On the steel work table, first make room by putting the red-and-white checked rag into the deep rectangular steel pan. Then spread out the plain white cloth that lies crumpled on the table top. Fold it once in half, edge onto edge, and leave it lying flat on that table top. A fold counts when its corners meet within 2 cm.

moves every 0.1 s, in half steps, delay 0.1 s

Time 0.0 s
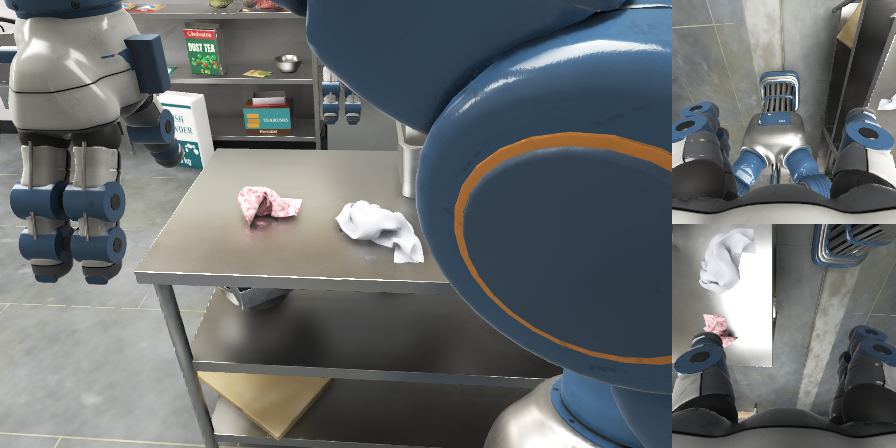C534 R501555417500600500493500400115t500428616i515570617m485570617e563499371 L462538317500600500507500600115t500572616i515429617m485429617e520513276

hold
R500502500 L502502500
R500512500e500514500 L502512500e500514500
R502526500e500528500 L500526500e500530502
R502538500e500538500 L500538500e500538500
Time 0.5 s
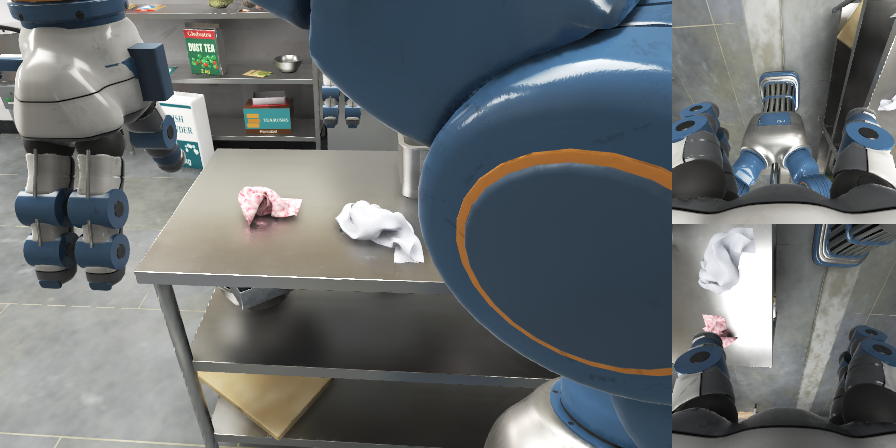C534 R501557417500600500493500400115t500428616i515570617m485570617e563500372 L462540317500600500507500600115t500572616i515429617m485429617e520514276

R500546500e500540500 L500546500e503534495
R500548498e500540500 L500548498e504534493
R500542498e500540500 L502542498e503536496
R500540500e500540500 L502540500e502538498
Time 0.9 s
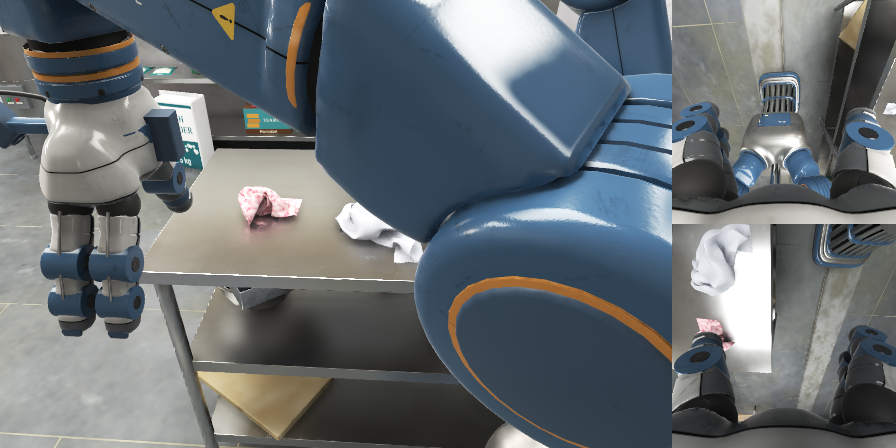C534 R501567417500600500493500400115t500428616i515570617m485570617e563509372 L461550317500600500507500600115t500572616i515429617m485429617e520522275

R502538500e500540500 L502538500e500540502
R502538500e500540500 L500538500e500542502
R500538500e500540500 L500538500e500542502
R500538500e500540500 L500538500e500540500
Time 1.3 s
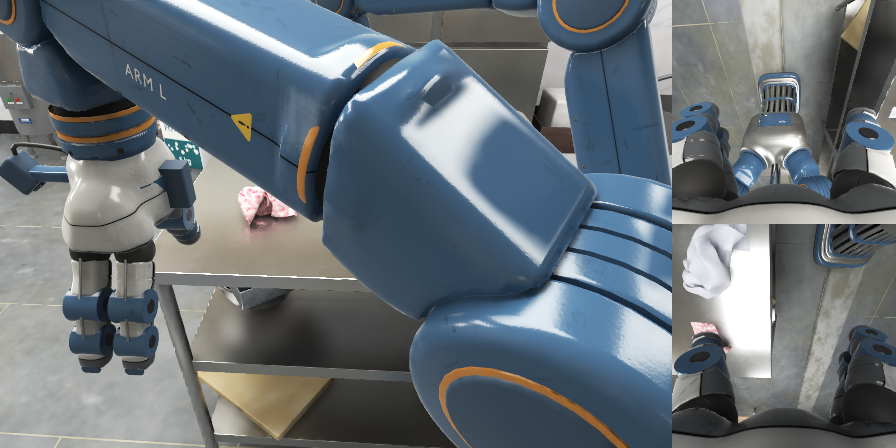C534 R501576417500600500493500400115t500428616i515570617m485570617e563518371 L462559317500600500507500600115t500572616i515429617m485429617e521531275

R500538500e500540500 L502538500e500540500
R502540500e500540500 L502540498e500540498
R502542500e500540500 L500542498e500540498
R500540498e500540500 L500540500e500540500
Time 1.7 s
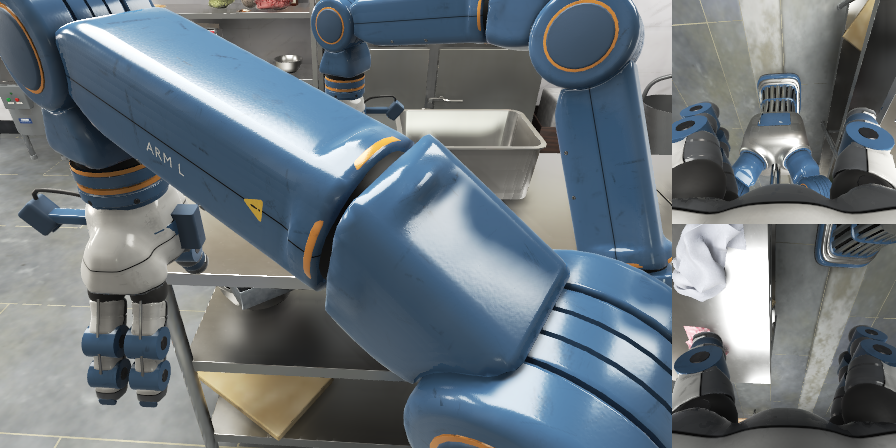C534 R501585418500600500493500400115t500428616i515570617m485570617e563527372 L462568317500600500507500600115t500572616i515429617m485429617e521540275

R500538500e500540500 L500538500e500540502
R502530500e500540500 L502530500e497544504
R502520500e500534500 L502520500e495542507
hold
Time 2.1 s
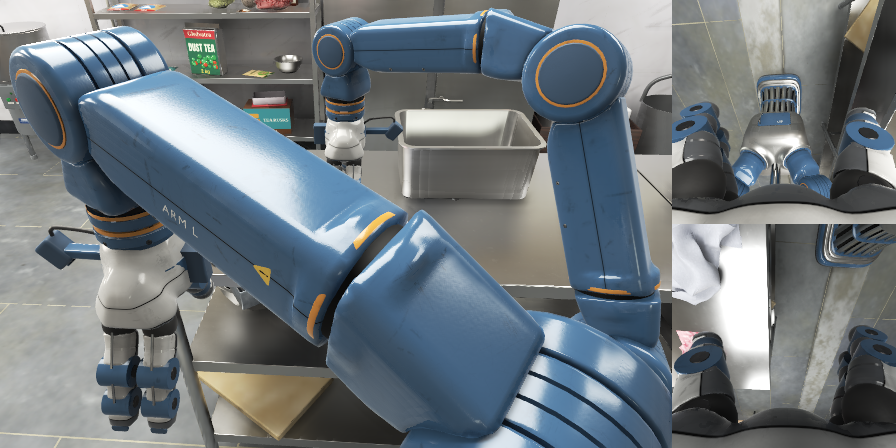C534 R501593418500600500493500400115t500428616i515570617m485570617e563536371 L462576317500600500507500600115t500572616i515429617m485429617e520549275

hold
hold
hold
R500502500
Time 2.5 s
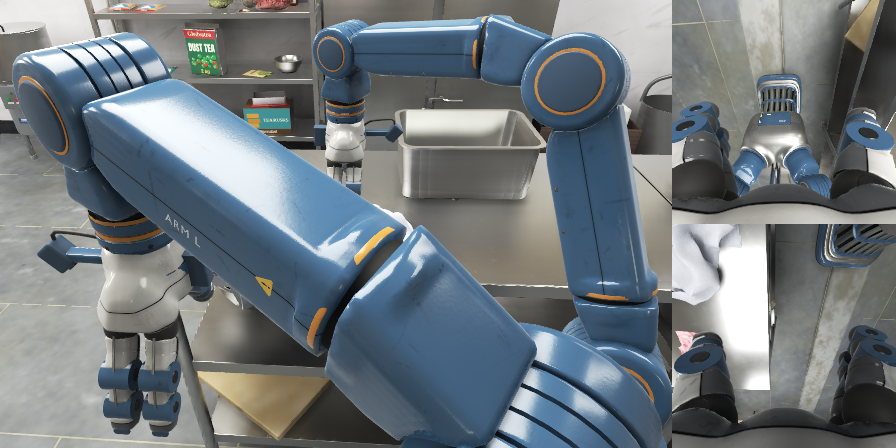C534 R501593418500600500493500400115t500428616i515570617m485570617e563538371 L462576317500600500507500600115t500572616i515429617m485429617e520552276

R500502502500504500500t500501500i500497500m500497500
R494504509501518504500t500508500i500492500m500492500
R488506520502536509500t500512500i500488500m500488500
R481510533502556513500t500511499i500489499m500489499 L500500500
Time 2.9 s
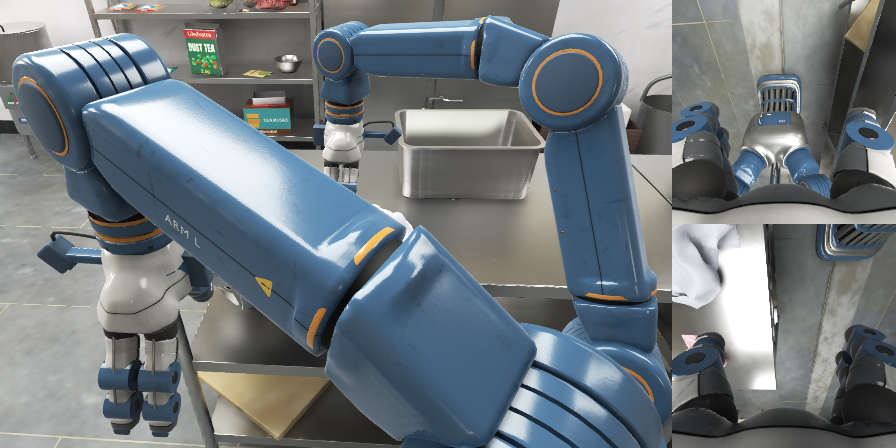C534 R500594419498600501483500401110t500433617i515565618m485565618e563538372 L462576317500600500507500600115t500572616i515429617m485429617e520552276

R475514542501572515500t500510499i500490499m500490499
R473516546503578515500t500511500i500489500m500489500
R473516546505578515500t500503500i500498500m500498500
R473514544505578517500t500512500i500491500m500491500
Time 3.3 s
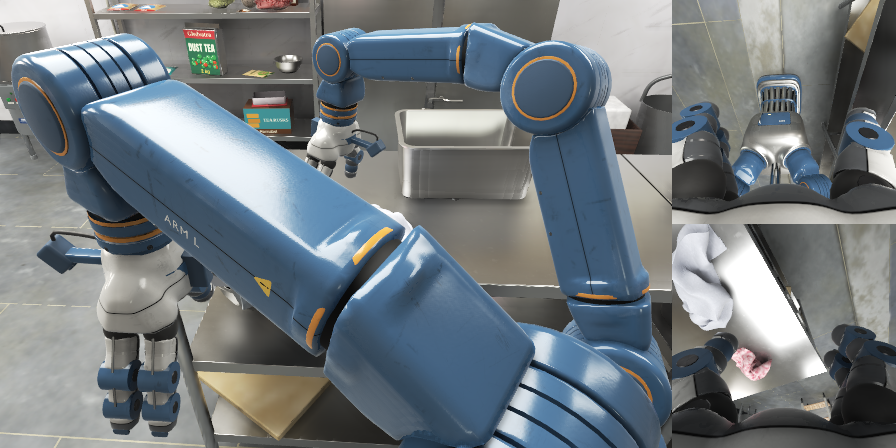C534 R494597428489599506434498425085t500445616i515552617m485552617e559540374 L462576317500600500507500600115t500572616i515429617m485429617e520552276

R475514544503578517500t500503500i500496500m500496500
R473516546502578519500t500506500i500495500m500495500
R472516548502578519500t500515498i500487499m500487499
R472518549497576524500t500500499i500500499m500500499
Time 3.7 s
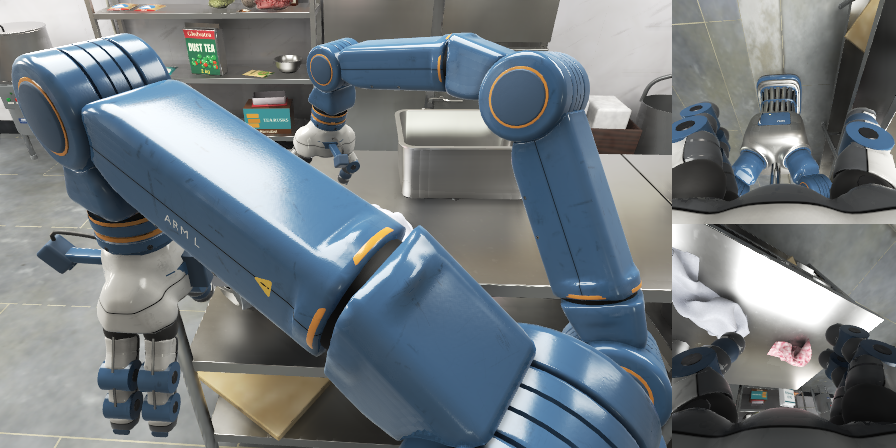C534 R488601438483597517404487476074t500452616i515548618m485548618e555543376 L462576317500600500507500600115t500572616i515429617m485429617e520552276

R472518549494574529500t500497500i500502500m500502500
R473518552491574533500
R473518552491574533500
R473520552491574533500t500498500
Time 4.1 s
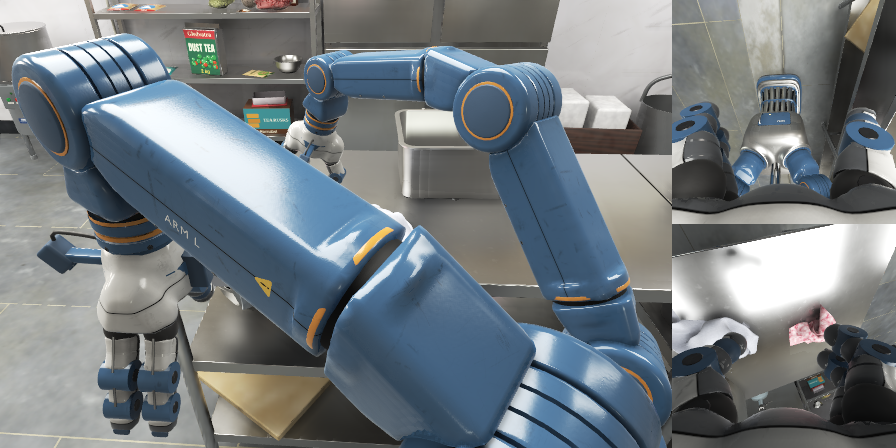C534 R482605450474593524411467533072t500452616i515547617m485547617e549547379 L462576317500600500507500600115t500572616i515429617m485429617e520552276

R473520552493574533500
R473520552493574533500
R472520551491572533500
R472524551487570536500
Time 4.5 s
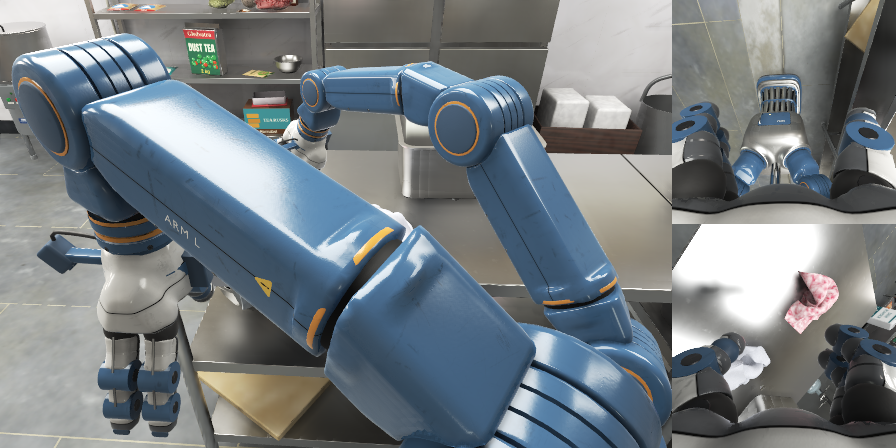C534 R476610461468588535454453575074t500451616i515547617m485547617e542552382 L462576317500600500507500600115t500572616i515429617m485429617e520552276

R472526549486568540500
R474526550483566544500
R474524550481564545500
R474526550481564545500
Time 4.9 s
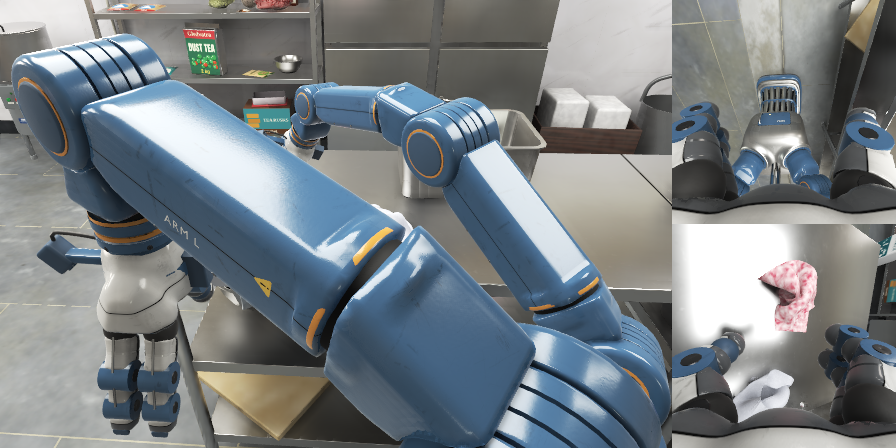C534 R469615473462582543513459590074t500451616i515547617m485547617e535561386 L462576317500600500507500600115t500572616i515429617m485429617e520552276

R472528548483564546500
R474528548483562546500
R475524544483558544500
R481520535487546534500
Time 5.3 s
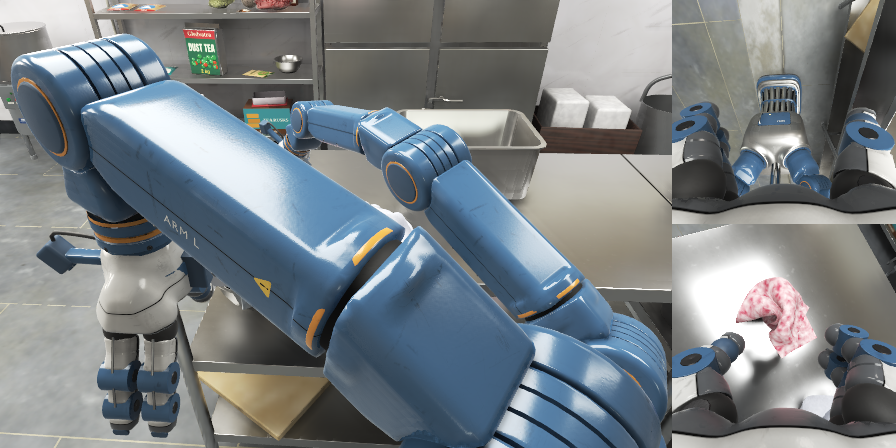C534 R463622483458575551564485575074t500451616i515547617m485547617e529573391 L462576317500600500507500600115t500572616i515429617m485429617e520552276

R487514524491532523500
R491506513496518511500
R497502504499506504500
hold
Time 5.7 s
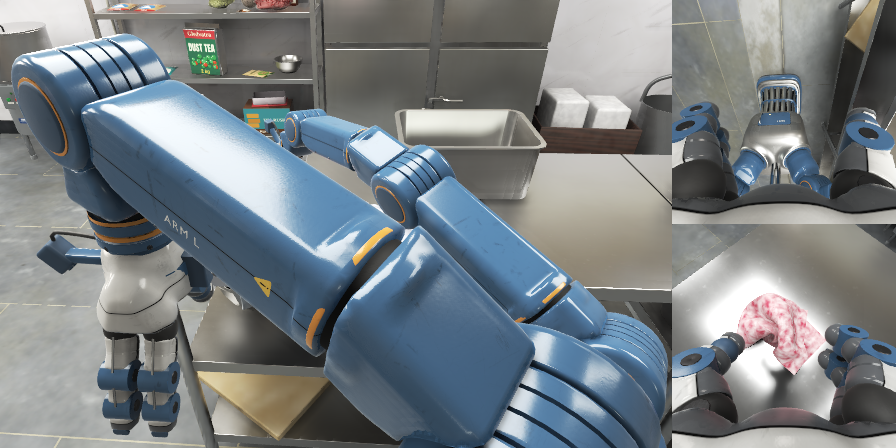C534 R460624488458572555580500560074t500451616i515547617m485547617e526582393 L462576317500600500507500600115t500572616i515429617m485429617e520552276

hold
R502498500
hold
R501510504502500502500t500502500i500499500m500499500
R500532512504500503500t500506500i500495500m500495500
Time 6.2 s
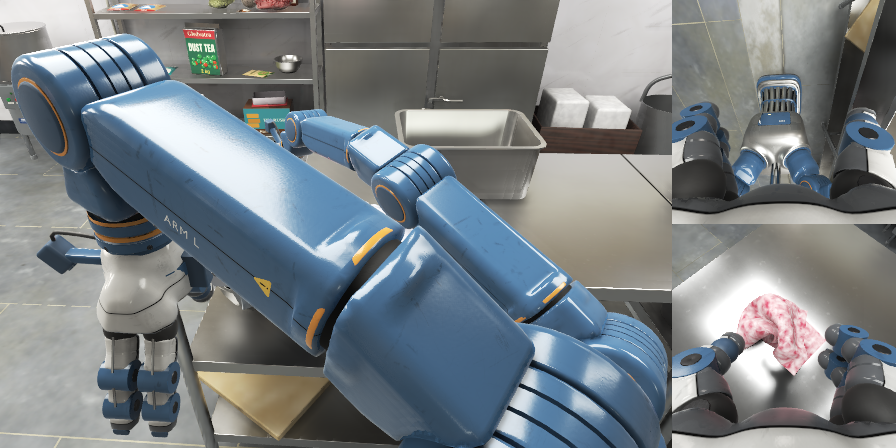C534 R460624488458572556580500560074t500451616i515547617m485547617e526582393 L462576317500600500507500600115t500572616i515429617m485429617e520552276

R498556522507502505500t500502500i500498500m500498500
R496572530511502508500t500507500i500494500m500494500
R499574526511502508500t500504500i500496500m500496500
R499562516t500505500i500495500m500495500
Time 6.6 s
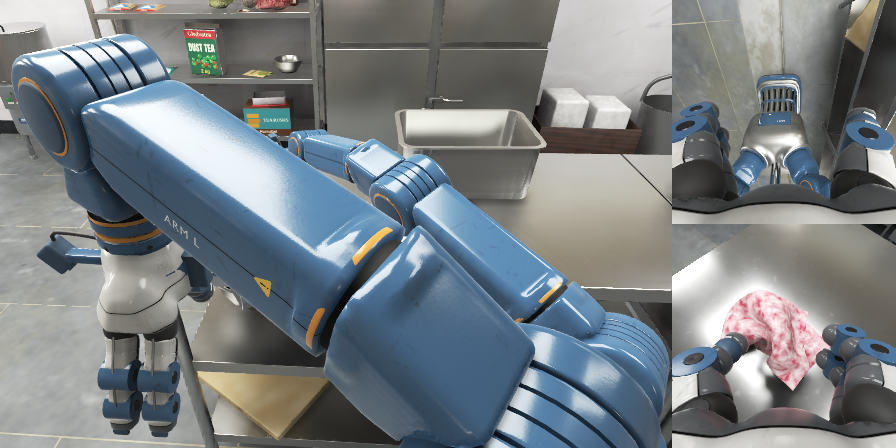C534 R460636492456567559580500560068t500454616i515545617m485545617e525588396 L461576317500600500507500600115t500572616i515429617m485429617e520552276

R500550508t500502500i500498500m500498500
R500544502502500500500t500508498i500493499m500493499
R502532500t500502500i500498500m500498500
R500512498t500505499i500496499m500496499
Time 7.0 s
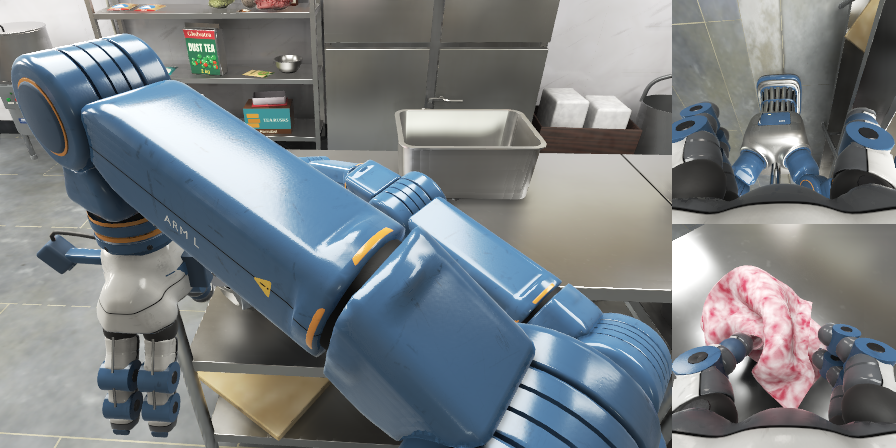C534 R460648495455565562581500559058t500460616i515540617m485540617e525595398 L462576317500600500507500600115t500572616i515429617m485429617e520552276

Rt500499500i500499500m499500500
R500502500t500498500i500500501
Rt500504501i500496501m499496501
Ri500495500
Rm499496500
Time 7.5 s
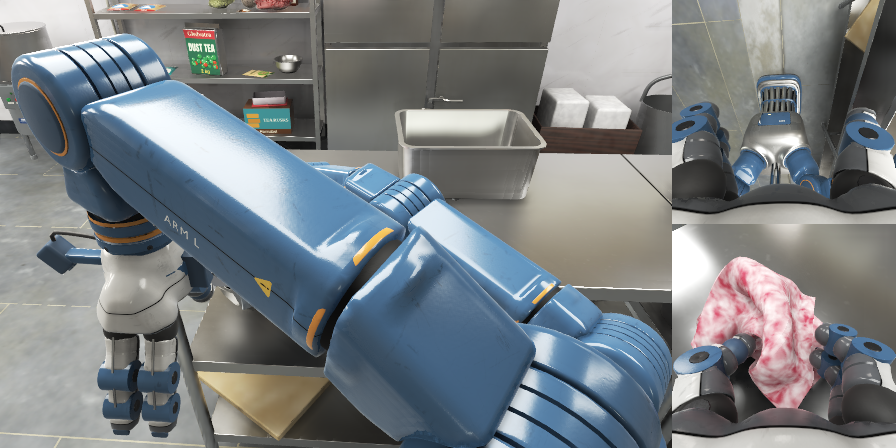C534 R460649495455564562581500559053t500462615i515537618m486537617e525596398 L462576317500600500507500600115t500572616i515429617m485429617e520552276

Rt500505500i500494500m499495500
Rt500505500i500495500m498494500
Rt500506500i500495500
Rt500505500i500494500m498495500
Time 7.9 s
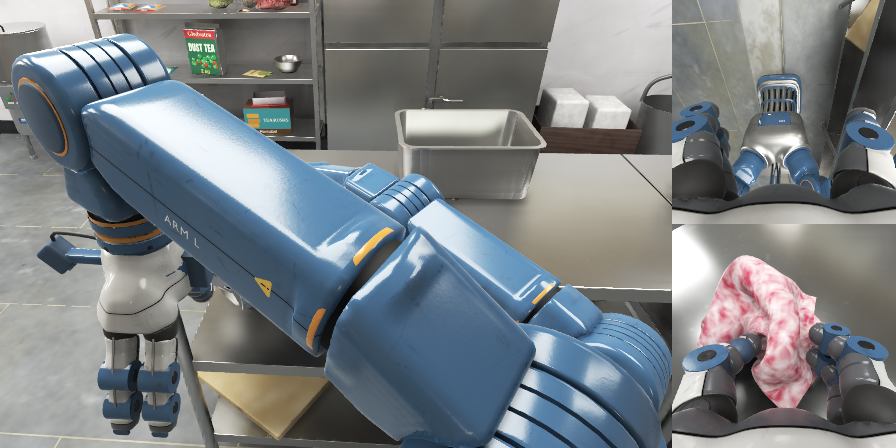C534 R460650495455564562581500559042t500468616i515531618m487533618e525596398 L462576317500600500507500600115t500572616i515429617m485429617e520552276

Rt500506500i500495500m498494500
Rt500506500i500495500m498494500
Rt500506500i500494500m498494500
Rt500506500i500494500m498494500
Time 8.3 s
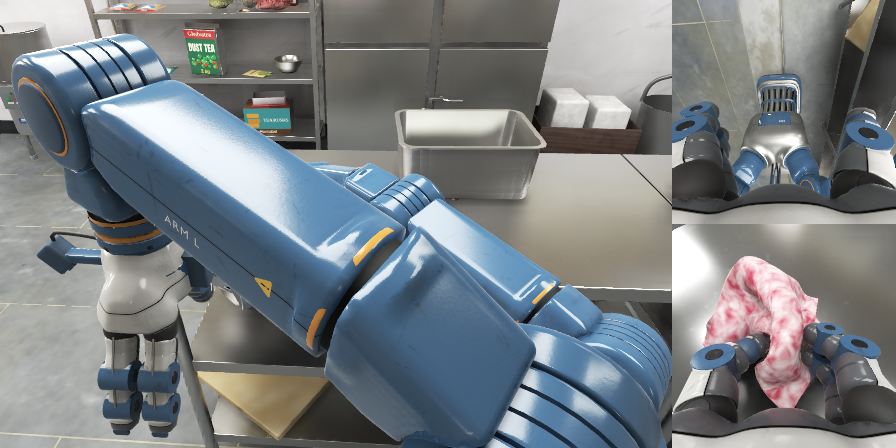C534 R460649495455564562581500559031t500474616i515526618m487528618e525596398 L462576317500600500507500600115t500572616i515429617m485429617e520552276

Rt500506500i500494500m498494500
Rt500506500i500494500m498494500
Rt500506499i500494499m498493499
Rt500507499i500494499m498493499
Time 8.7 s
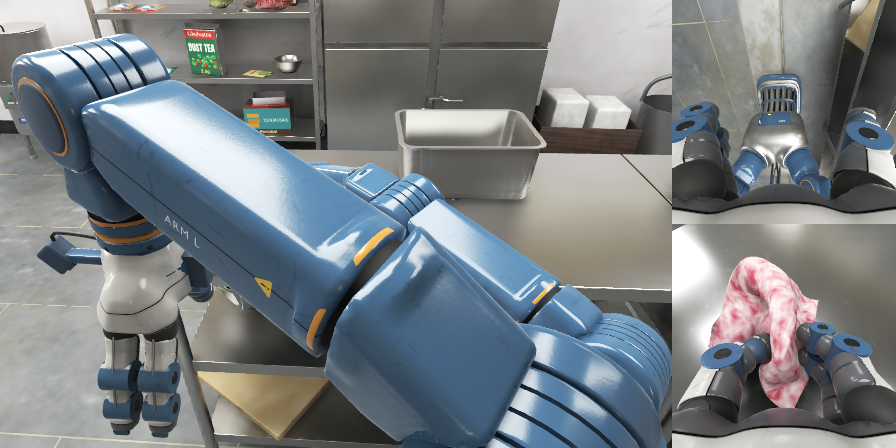C534 R460649495455564562581500559020t500480617i515520618m487523618e525596398 L462576317500600500507500600115t500572616i515429617m485429617e520552276

Rt500507499i500494500m498493499
Ri500494502
Rt500501499i500493502m498498499
Ri500492500
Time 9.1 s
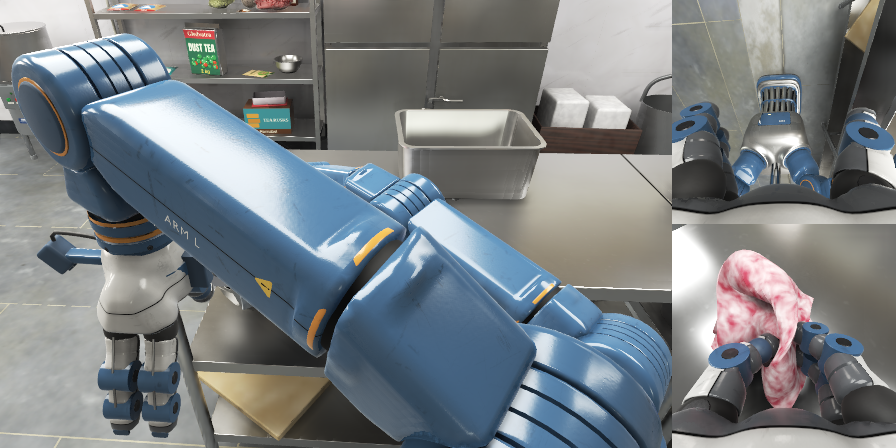C534 R460649495455564562581500559010t500485617i515515619m487520619e525596398 L462576317500600500507500600115t500572616i515429617m485429617e520552276

hold
Ri500494498
hold
hold
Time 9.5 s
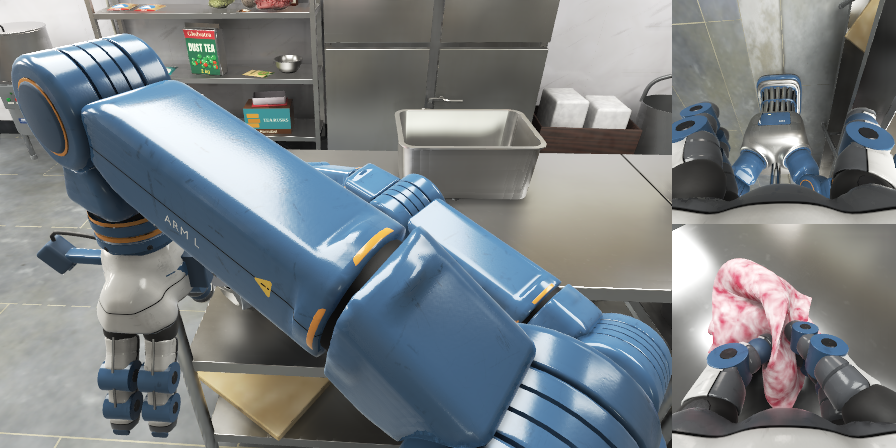C534 R460650495455564562581500559008t500483616i516509620m487519618e525596398 L462576317500600500507500600115t500572616i515429617m485429617e520552276

hold
Rt500505497m498496498
Rt500513492i499490494m498489494
Rt500520486i499483489m498483490
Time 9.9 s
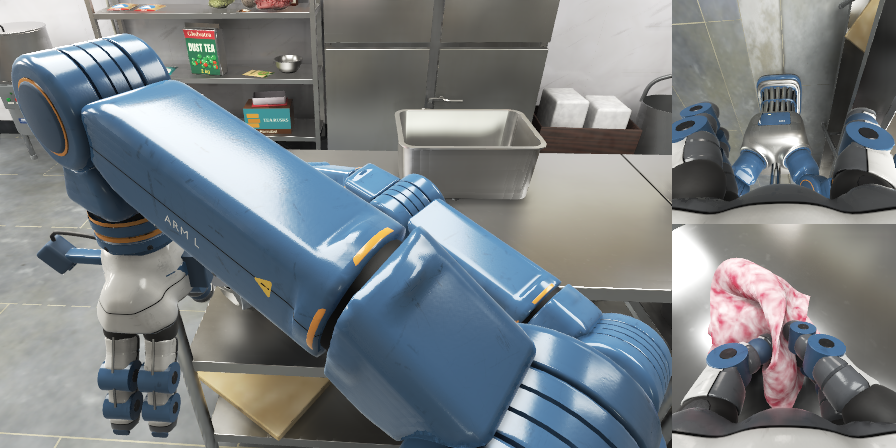C534 R460650495455564562581500559006t500484616i516508619m487518617e525596398 L462576317500600500507500600115t500572616i515429617m485429617e520552276

Rt500520484i499481486m498483489
R502488500t500517486i499483487m499486491
R504466499i499483488m500489493
R508440500t500515488i498483488
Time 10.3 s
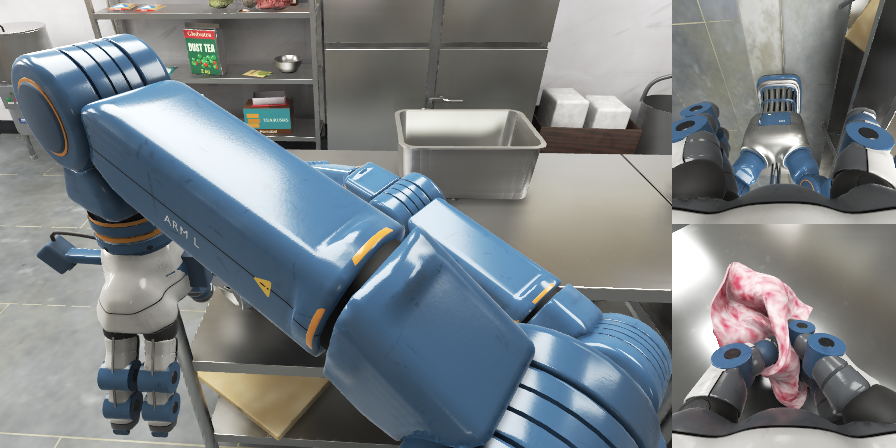C534 R460648495455565562581500559000t500490612i518505618m483509612e525595398 L461576317500600500507500600115t500572616i515429617m485429617e520552276

R514418503
R518408503500502500500
R519408506500504500500
R519420506500504500500
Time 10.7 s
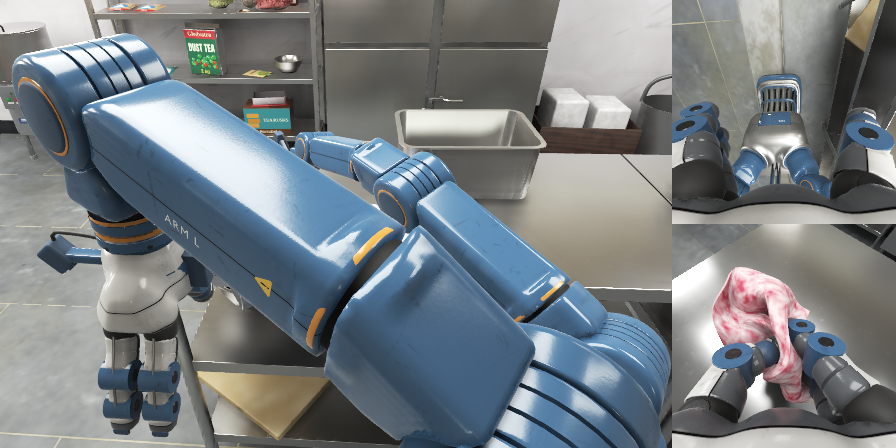C534 R463630495455564562581500558000t500491612i518505618m482508612e527586396 L462576317500600500507500600115t500572616i515429617m485429617e520552276

R516440503
R508464502
R502484500
hold
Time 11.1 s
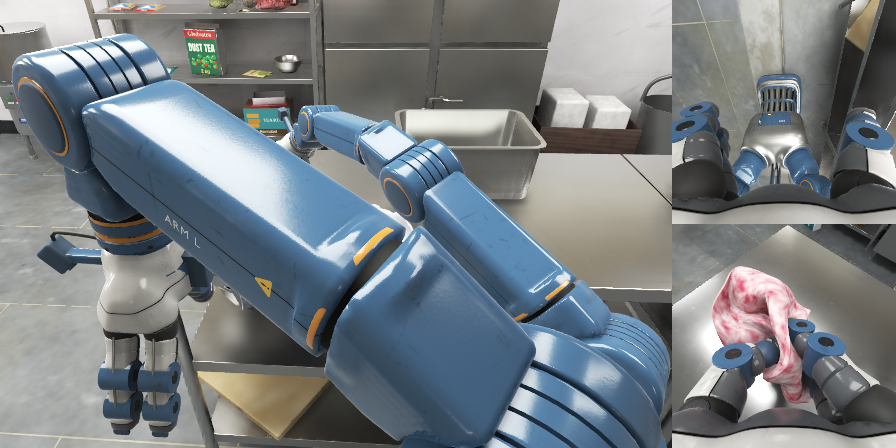C534 R465619496456564563582500557000t500491612i518505618m482508612e529581395 L462576317500600500507500600115t500572616i515429617m485429617e520552276

hold
R502500500
hold
hold
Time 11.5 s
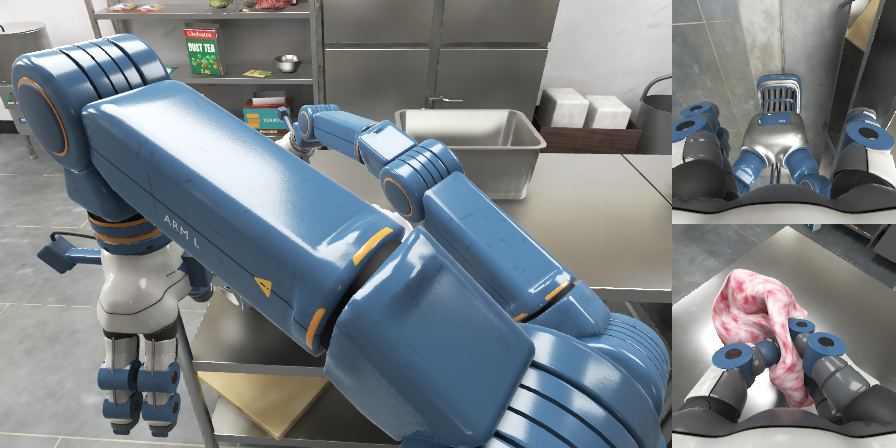C534 R466619496456564563582500557000t500491612i518505618m482508612e529581395 L462576317500600500507500600115t500572616i515429617m485429617e520552276

R502496500
R515482505502504500500
R532464512504506503500
R548442518504506503500
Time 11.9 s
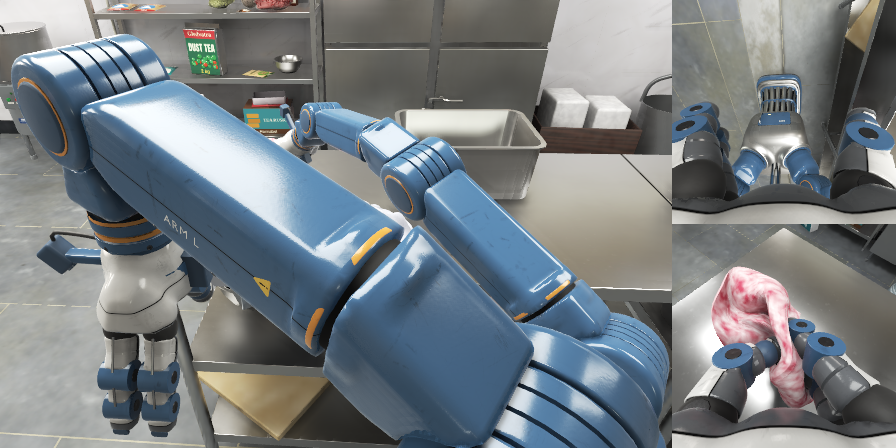C534 R468617497457564564583500556000t500491612i518505618m482508612e529579395 L461576317500600500507500600115t500572616i515429617m485429617e520552276

R561430522505508503500
R566424525507510504500
R568422526505512503500
R570424526505512503500
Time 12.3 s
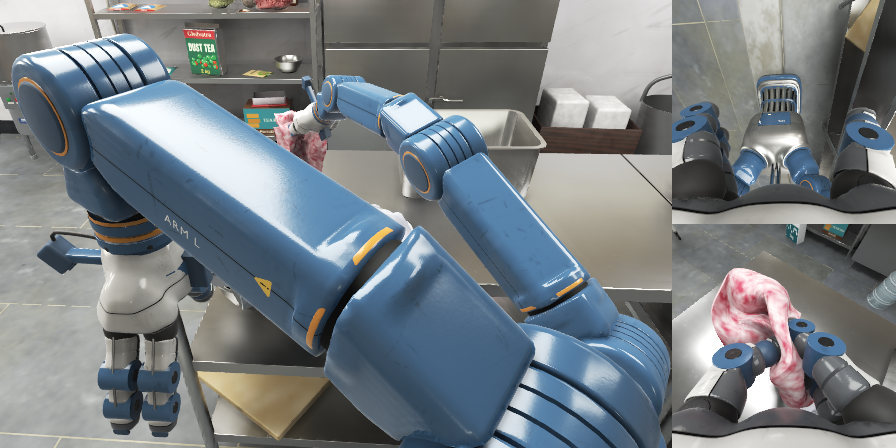C534 R481601502460560570587500550000t500491612i519505618m482508612e535571394 L462576317500600500507500600115t500572616i515429617m485429617e520552276

R575428525505512503500
R581436524505512503500
R589446526505512503500
R595460525504514503500
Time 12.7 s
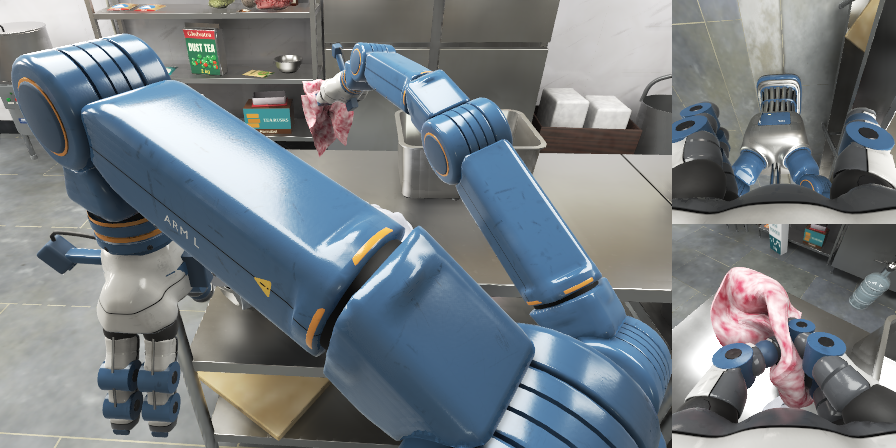C534 R498586508465556576591500542000t500491612i519505618m482508612e542565394 L462576317500600500507500600115t500572616i515429617m485429617e520552276

R599472524500516500500
R602484520498518500500
R604492521498518500500
R604496519498516500500
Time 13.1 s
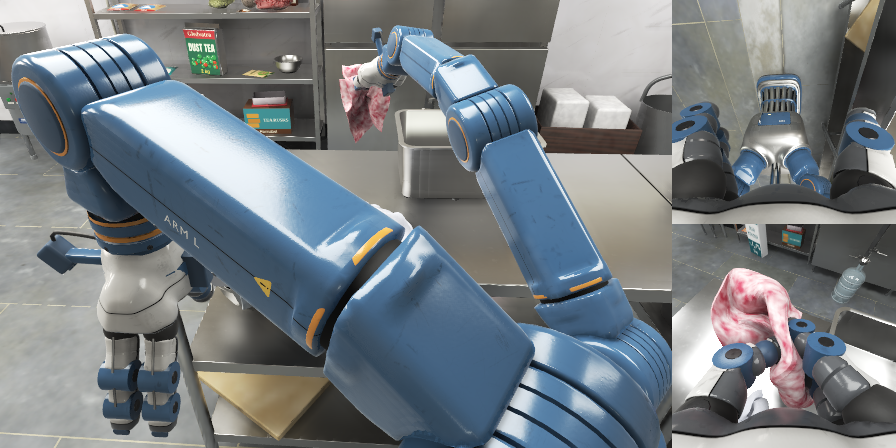C534 R520581513475555579595501530000t500491612i519505618m482508612e550560395 L462576317500600500507500600115t500572616i515429617m485429617e520552276

R604496519498516500500
R604494519498516500500
R604496521498516498500
R604500521500518498500
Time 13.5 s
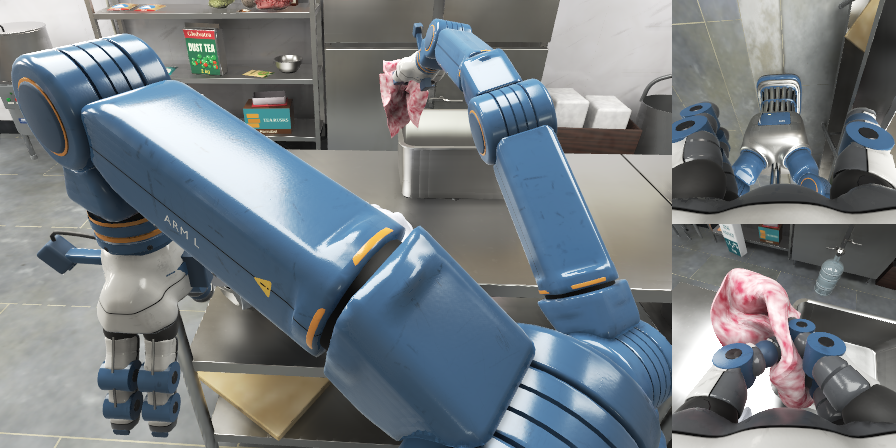C534 R544580517485557581598500518000t500492612i519505618m482508612e557559396 L462576317500600500507500600115t500572616i515429617m485429617e520552276

R602506520500518500500
R590526518496514499500
R576550519492512500500
R552570516490508500500
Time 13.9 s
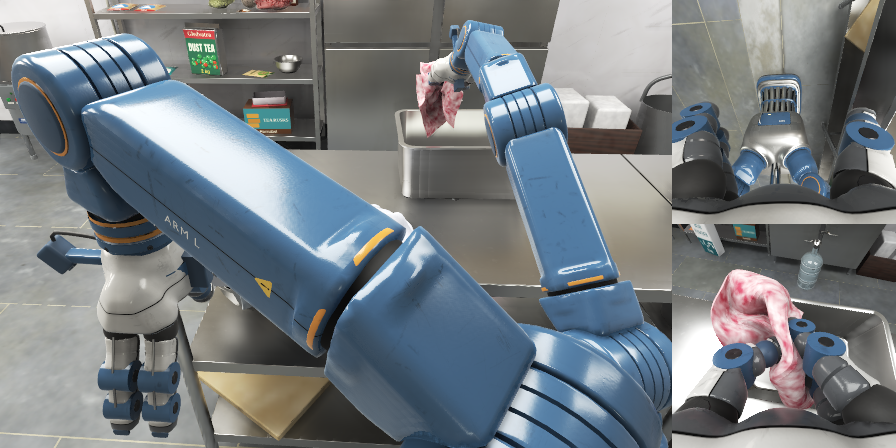C534 R565584522495558581600500506000t500492612i519505618m482508612e564562400 L462576317500600500507500600115t500572616i515429617m485429617e520552276

R530584514488504500500
R518590512488502500500
R515590509488502498500
R511590508488502500500
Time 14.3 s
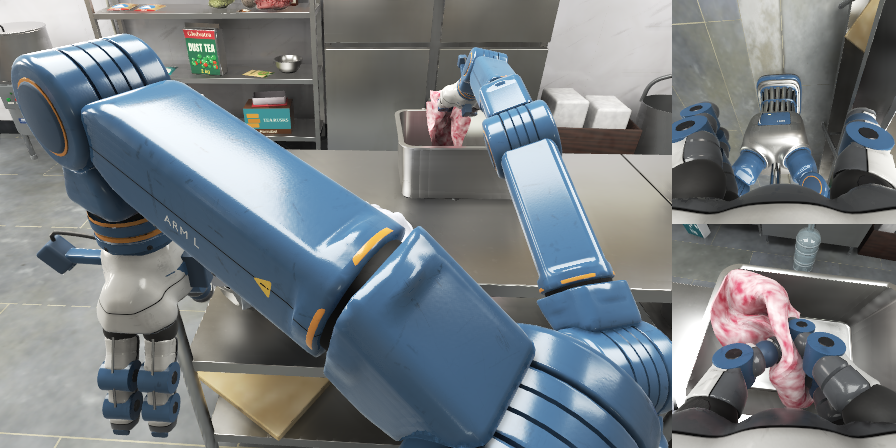C534 R571603525498566575600500503000t500492612i519505618m482508612e566570406 L462576317500600500507500600115t500572616i515429617m485429617e520552276

R511586508490502500500
R509570508492502500500
R507548505494500501500
R504524501496500499500
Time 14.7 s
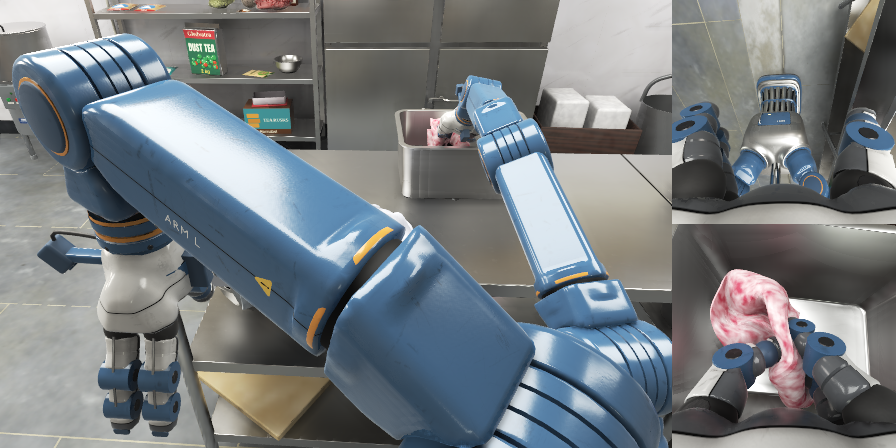C534 R573620527499571570600500502000t500492612i519505618m482508612e567579411 L462576317500600500507500600115t500572616i515429617m485429617e520552276

hold
hold
R500500500
hold
hold
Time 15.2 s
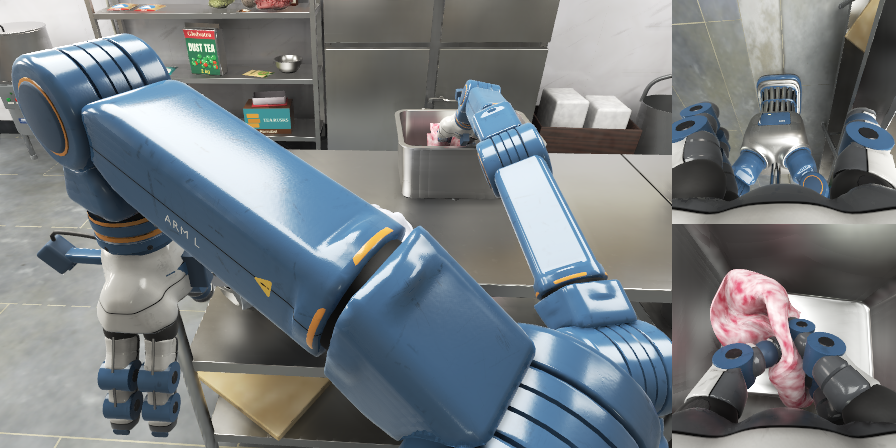C534 R574622527499572569600500502000t500492612i519505618m482508612e568581412 L462576317500600500507500600115t500572616i515429617m485429617e520552276

Rt500510492i496486492m502495497
Rt500496500i496502499m502508502
Rt500478504i496522501m502522505
Rt500474504i496530499m502526505
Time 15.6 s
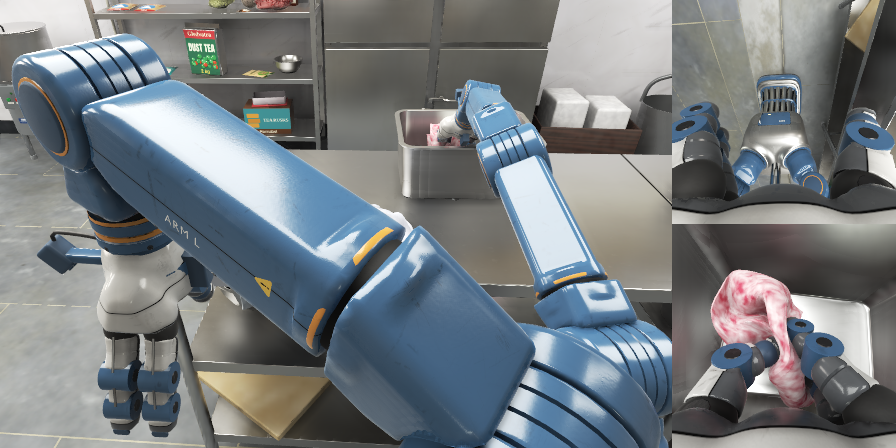C534 R574622527499572569600500502000t500490612i518505618m483511613e568581412 L462576317500600500507500600115t500572616i515429617m485429617e520552276

Rt500474503i497532498m501522504
Rt500484501i499520499
Rt500493500
Ri500504500
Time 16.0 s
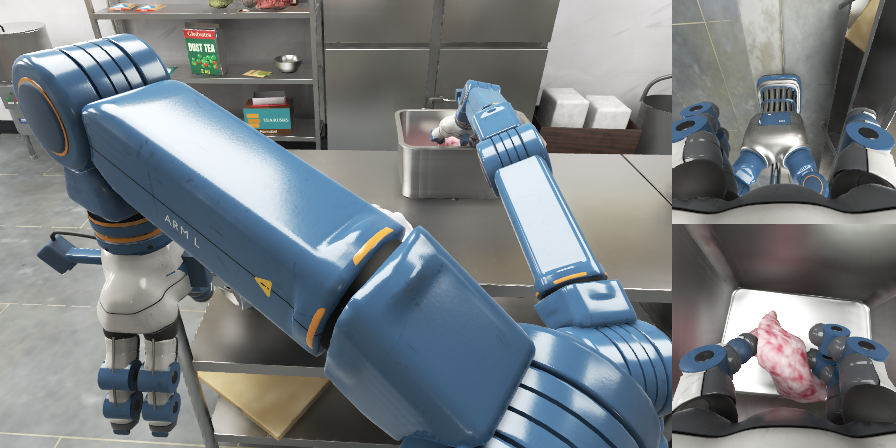C534 R574622527499572569600500502048t500464616i515534617m484534618e568581412 L462576317500600500507500600115t500572616i515429617m485429617e520552276

hold
hold
R499490494t500495500i500505500m500506500
R497472483498498500500t500490500i500510500m500510500
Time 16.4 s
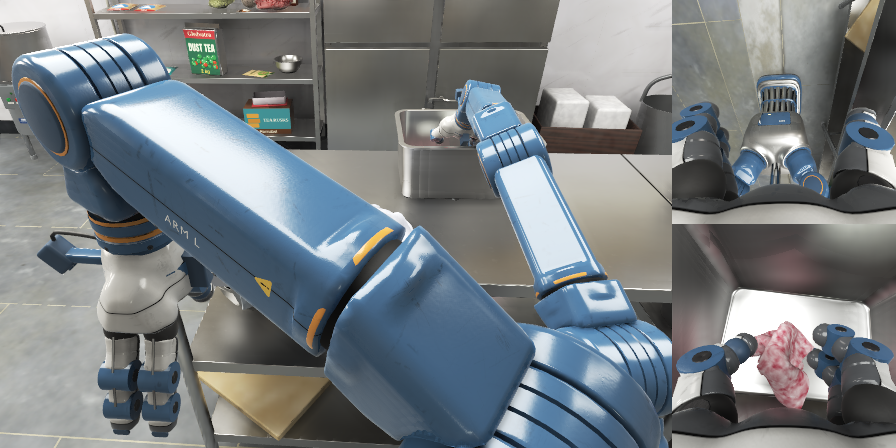C534 R574622527499572569600500502051t500463616i515536617m484536618e568581412 L462576317500600500507500600115t500572616i515429617m485429617e520552276

R492448470496498501500
R490430459494498501500
R487424451492498498500
R481426443492498498500
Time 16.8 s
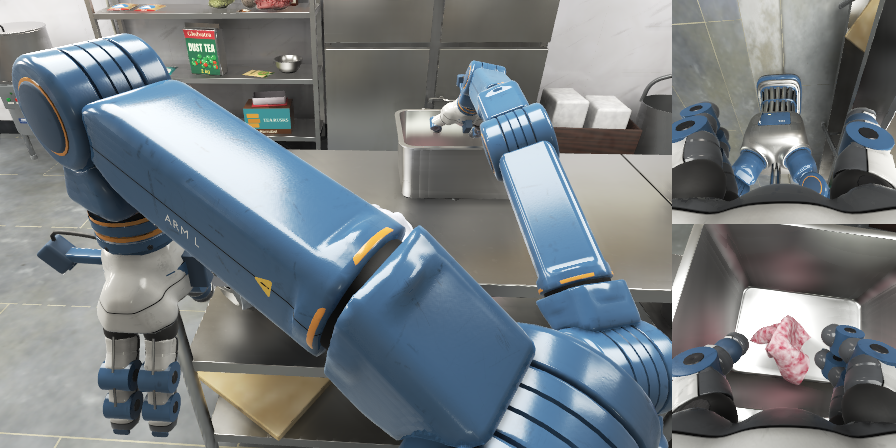C534 R572609519498574567600500503068t500454616i515545617m484544618e566571407 L462576317500600500507500600115t500572616i515429617m485429617e520552276

R470442435492496500500
R455466428490492500500
R445486426488488500500e481444443
R439502425488486498500e484452446
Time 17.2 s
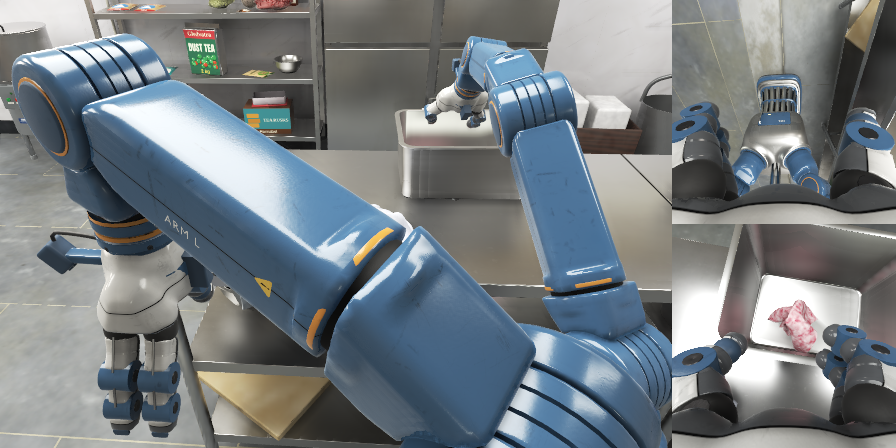C534 R564599505495578562600500508070t500453616i515545617m484545618e563556395 L462576317500600500507500600115t500572616i515429617m485429617e520552276

R435510426488488498500e496456448
R435514426488488498500e503462454
R436522430488486498500
R435532434488486500500
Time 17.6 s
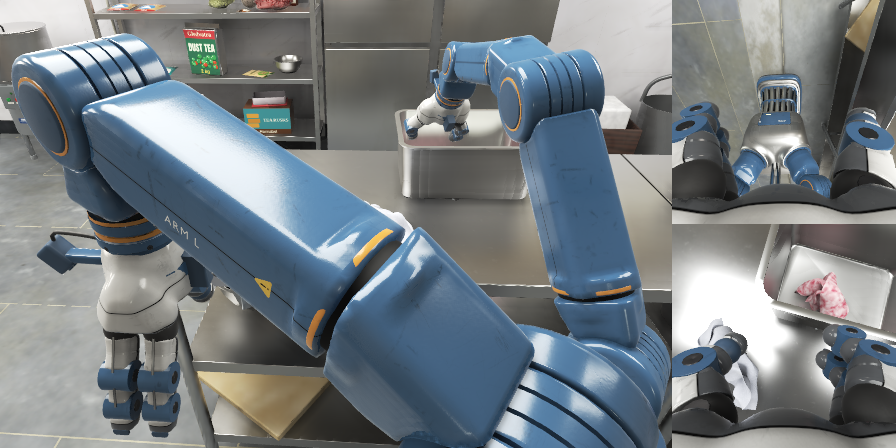C534 R550601488491583555598499518070t500453616i515546617m484545618e562546383 L462576317500600500507500600115t500572616i515429617m485429617e520552276

R437540439490486498500
R439548445490486498500
R441554450490486498500
R442556454490486498500
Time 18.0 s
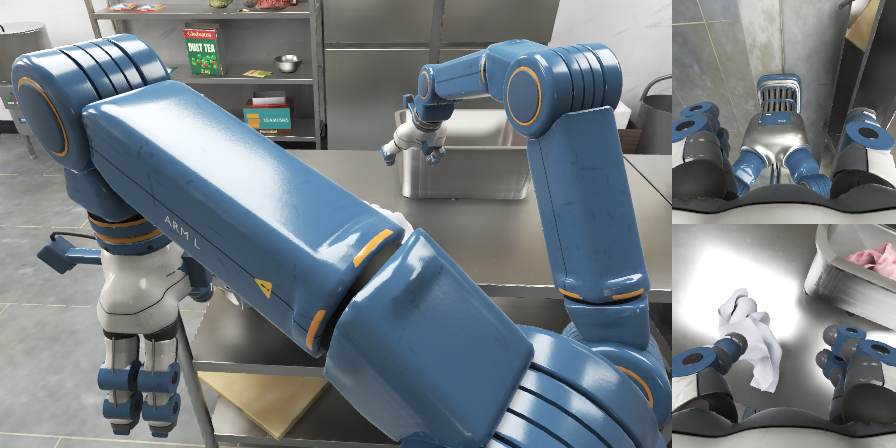C534 R536611475486587547596500529070t500453616i515546617m484545618e562542378 L462576317500600500507500600115t500572616i515429617m485429617e520552276

R451548460492488498500
R465534471494492499500
R479520482496496499500
R491508492
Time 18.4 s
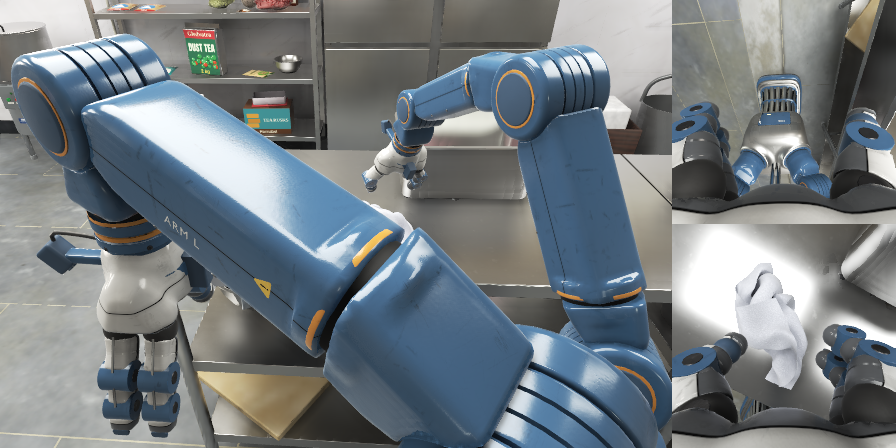C534 R526621467484590541593500536070t500453616i515546617m484545618e559542377 L462576317500600500507500600115t500572616i515429617m485429617e520552276

hold
R502500500
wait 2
R497508516498512498500 L504510511503518505500t500498500i500503500m500503500
R491518533496526497500 L510522522506538509500t500492500i500509500m500509500
